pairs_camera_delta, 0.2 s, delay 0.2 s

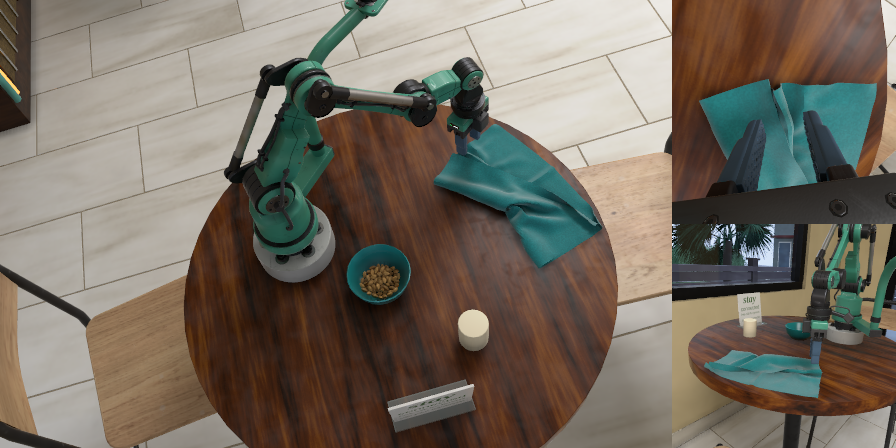R 241 -152 1290, 17 50 85, 63 -72 29, 31. Camera 1866, -17 -50 -85

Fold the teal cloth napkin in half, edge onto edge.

position x=+3 y=+17 z=+29 rotation rx=-1.0 ry=-2.3 rz=-3.0 grip=-2
